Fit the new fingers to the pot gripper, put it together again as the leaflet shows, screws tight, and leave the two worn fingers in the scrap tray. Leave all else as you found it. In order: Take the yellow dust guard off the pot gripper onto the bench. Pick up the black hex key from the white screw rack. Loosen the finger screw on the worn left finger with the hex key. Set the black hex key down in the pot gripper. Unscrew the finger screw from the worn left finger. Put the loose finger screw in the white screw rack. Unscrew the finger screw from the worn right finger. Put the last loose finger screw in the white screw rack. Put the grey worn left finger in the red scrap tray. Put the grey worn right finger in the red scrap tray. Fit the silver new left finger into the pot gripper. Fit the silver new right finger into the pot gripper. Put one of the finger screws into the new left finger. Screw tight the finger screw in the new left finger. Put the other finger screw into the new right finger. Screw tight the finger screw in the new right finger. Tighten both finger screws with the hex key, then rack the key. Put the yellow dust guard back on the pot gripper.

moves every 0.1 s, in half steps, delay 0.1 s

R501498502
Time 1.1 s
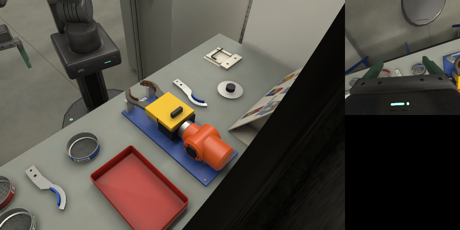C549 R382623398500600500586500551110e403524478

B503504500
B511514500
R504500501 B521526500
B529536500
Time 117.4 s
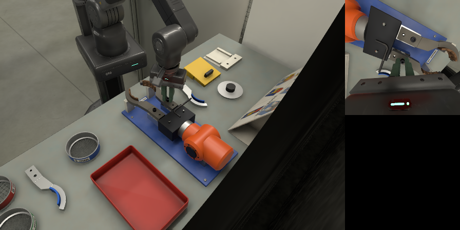C549 R501659405499600500402499518012e472534463

R499494502500418500500
R499494502500442500500
R499494502501468498500
hold
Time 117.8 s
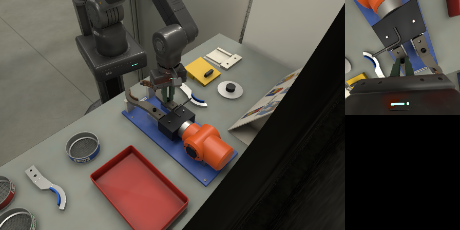C549 R501659406499600500409499459012e472534463

hold
hold
R499496502500500500514
R499496502500500500508
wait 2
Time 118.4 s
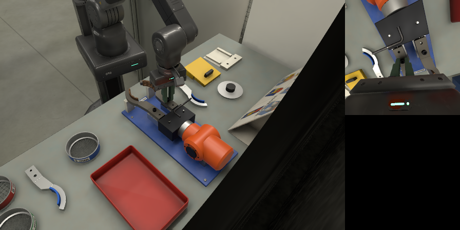C549 R502659406500600500411500454012e472534463

hold
hold
hold
R498498501
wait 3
R499498502500522500500
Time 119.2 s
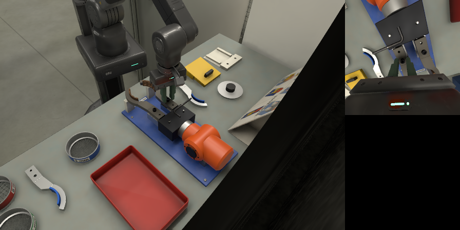C549 R502658406500600500411500454020e472534463

R499498502500546500500
R498500501498572499500
R498500501498592499500
R499500504500600500500
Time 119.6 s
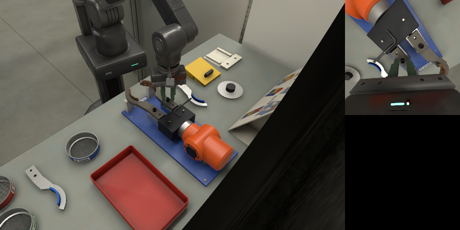C549 R501659405500600500400500493020e472534463

R499498502500602500500
R499498502500604500500
R498498501500604500500
R498500501500602500500
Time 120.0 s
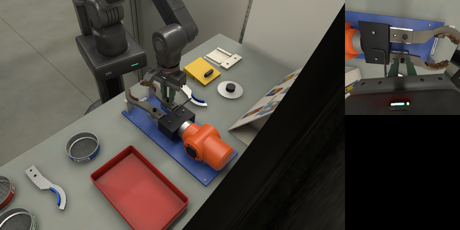C549 R501659406500600500423500564020e472534464

R499500502500602500500
R499500502500604500500
R498498501500604500500
R498498501500602500500
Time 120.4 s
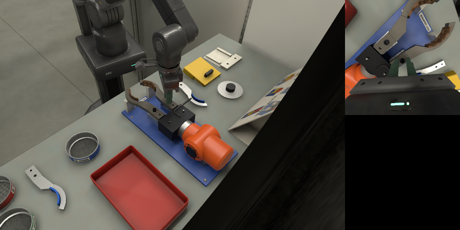C549 R501659406500600500490500599020e472534463

R499498502500602500500
R499500502500602500500
R498500501498604499500
R498500501498604499500
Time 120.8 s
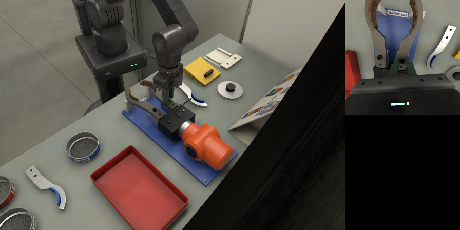C549 R501659406500600500561500579020e472534463

R499498502500602500500
R499498502501602498500
R499498502501604498500
R498498501500604500500
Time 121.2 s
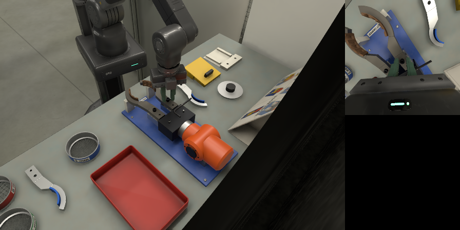C549 R501659406500600500599500514020e472534463

R498500499500602500500
R498500501500602500500
R499500502500604500500
R499498502498604499500
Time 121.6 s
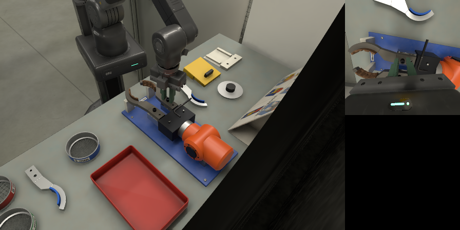C549 R501659406500600500581500441020e472534463

R499498502498602499500
R498498501500602500500
R498500501500602500500
R499500502500602500500
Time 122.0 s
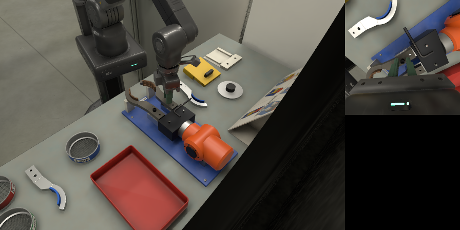C549 R501659406500600500518500402020e472534463

R499500502498600499500
R499498502498582499500
R499498502500560500500
R498498501501532498500
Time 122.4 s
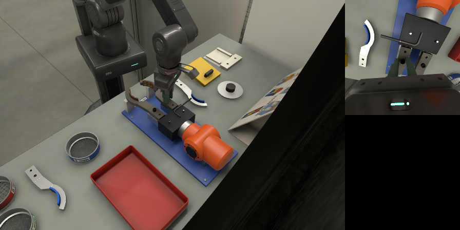C549 R502659406499600499454499411020e472534463

hold
hold
hold
R500500500500500500496
hold
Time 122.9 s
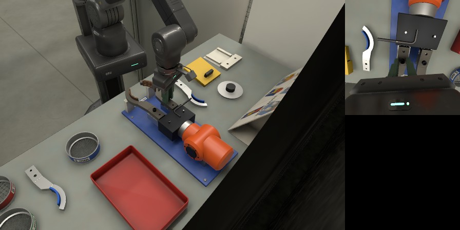C549 R501659406500600500446500416020e472534463

R499498502
R499498502500500500496
R498498501500500500496
R498498501500500500496
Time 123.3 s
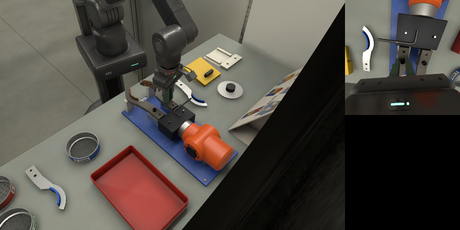C549 R502659406500600500446500416013e472534463

R498498501500500500497
hold
R499498504500500500497
R499498504500500500497
R499498502500500500497
R498498501500500500497
R498498501500500500497
R497498503500488500497
R499498504500468500497
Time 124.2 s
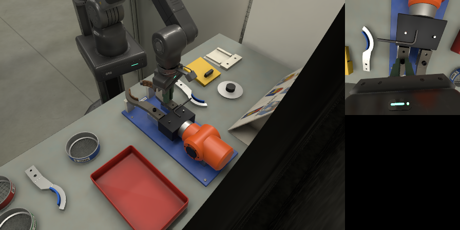C549 R502659406500600500449500414012e472534463

R499498504500442500497
R499498504500416500497
R497498503500402500497
R498498501500396500497
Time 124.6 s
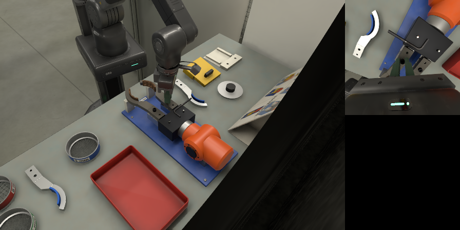C549 R502659406500600499492499400012e472534463

R498498501499396502497
R498498501499396502497
R498498501500396500505
R498498501500398500500
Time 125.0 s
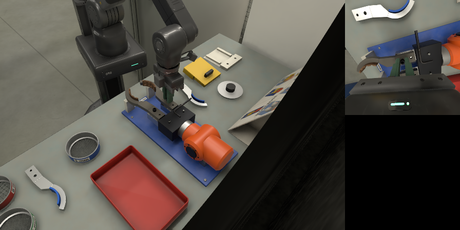C549 R501659406500600499564499423012e472534463

R499498502500398500500
R499498502500396500500
R498498501500396500500
R498498501500398500500
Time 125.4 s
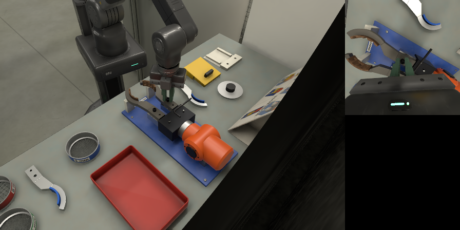C549 R501659406501600500599499489012e472534463

R499498502500398500500
R500498500499396502500
R500498500499396502500
R500498500500398500500
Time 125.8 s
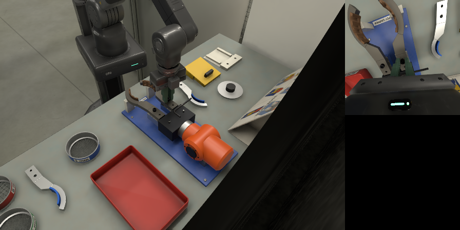C549 R501659406500600500579500562012e472534463

R500498500500398500500
R500498500500398500500
R499498502500396500500
R499498502501396498500
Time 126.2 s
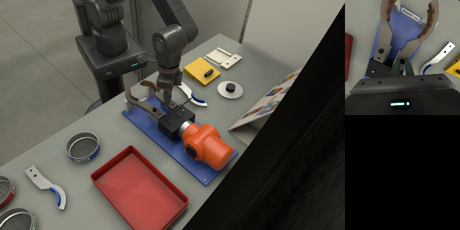C549 R501659406500600500515500599012e472534463

R499498502501398498500
R499498502500398500500
R499498502498396499500
R499498502500396500500
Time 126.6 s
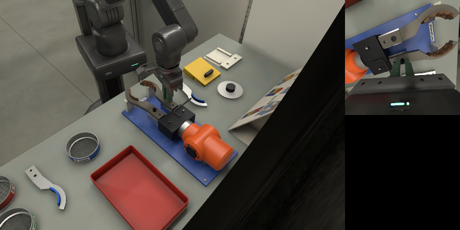C549 R501659405500600500434500575012e472534463

R499498502500398500500
R499498502500398500500
R499498502500398500500
R499498502500396500500
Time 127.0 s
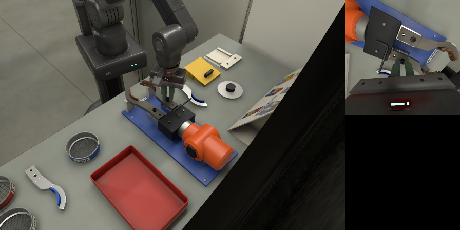C549 R501659405499600500402499518012e472534463

R498498501500408500500
R498498501500430500500
R498498501500456500500
R499498502500480500500
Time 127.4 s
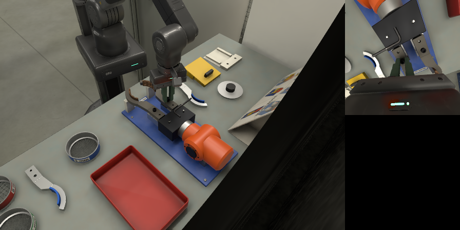C549 R501659406499600500409499459012e472534463

hold
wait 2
R498496501
hold
R499494502
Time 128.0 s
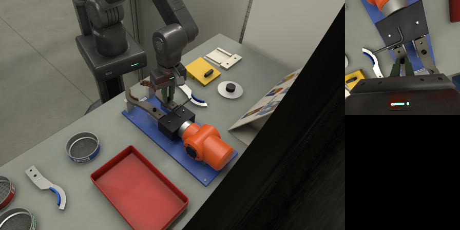C549 R502658406499600500411499454012e472534463

R499494502
R499494502
hold
R499496502
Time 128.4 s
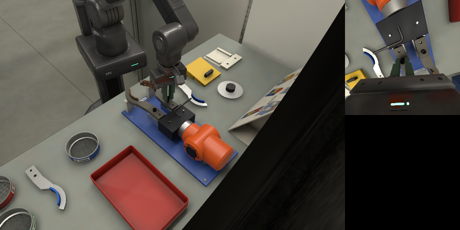C549 R502658406499600500411499454012e471533464

hold
hold
hold
R498496501
R498492501
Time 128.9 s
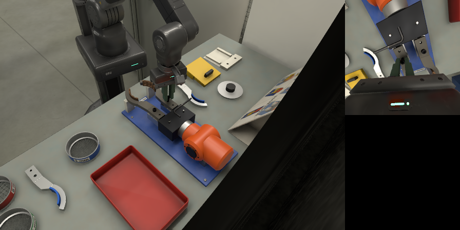C549 R502657406499600500411499454012e471533464

R498488501
R498486501
R498486501
R499484502
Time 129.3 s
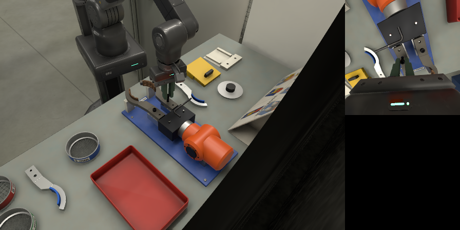C549 R501655406499600500411499454012e470533465

R499486502
R499486502
R499490502
R499492502
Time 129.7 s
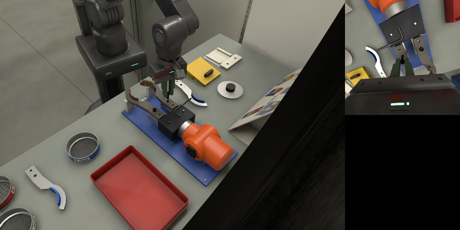C549 R502652406499600500411499454012e469532466

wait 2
R498498501
hold
R499498502
R509498513501504498500
R518494524501510498500
